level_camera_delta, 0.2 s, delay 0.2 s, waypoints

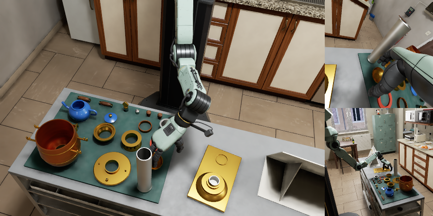R 55 989 581, 0 100 0, -87 0 -49, 95, tips 20 -1 149, 31 113 150, 8 113 150, -13 49 80. Base. Camera 1093, 3 77 64, 100 -4 0

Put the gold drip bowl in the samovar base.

R453532513500500501499t500501500i500500500m500500500r500500500 B501500500
